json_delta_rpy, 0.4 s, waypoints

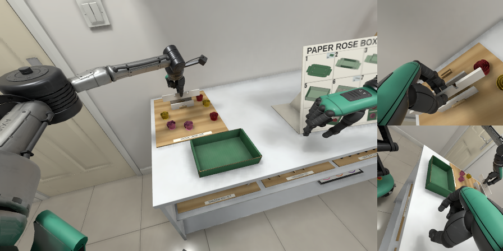R 573 -176 876, -5 13 -99, -31 94 14, 25, tips 14 19 125, 15 75 125, 7 43 74, -10 40 66, -22 40 59. L 706 322 870, 5 4 -100, -82 -57 -6, 2, tips 15 -38 124, 23 -55 125, 6 -55 125, -10 -41 60, -21 -40 54. Base. Head 23 29. Camera 194 36 1192, 65 34 -68, 38 -92 -10

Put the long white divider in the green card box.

{"right": {"position": {"x": 0.0, "y": 0.0, "z": 0.1}, "rotation": {"roll": 0.0, "pitch": -0.1, "yaw": 0.0}, "thumb": {"thumb_x": 0.1, "thumb_y": -0.3, "thumb_z": 0.0}, "index": {"index_x": 0.0, "index_y": 0.1, "index_z": 0.0}, "middle": {"middle_x": -0.8, "middle_y": 0.0, "middle_z": 0.0}, "ring": {"ring_x": 0.0, "ring_y": 0.1, "ring_z": 0.1}, "little": {"little_x": -0.1, "little_y": -0.1, "little_z": 0.1}}, "left": {"position": {"x": -81.4, "y": -60.2, "z": 10.4}, "rotation": {"roll": -0.2, "pitch": 0.4, "yaw": -0.5}, "grip": 0.00, "thumb": {"thumb_x": 1.0, "thumb_y": -3.0, "thumb_z": -0.8}, "index": {"index_x": 0.4, "index_y": 3.0, "index_z": -0.8}, "middle": {"middle_x": 0.0, "middle_y": 3.1, "middle_z": -1.2}, "ring": {"ring_x": 0.0, "ring_y": -1.0, "ring_z": -1.0}, "little": {"little_x": 0.7, "little_y": -0.3, "little_z": -0.4}}, "base": {"forward": 0.0, "left": 0.1, "turn_left": 0.0}}
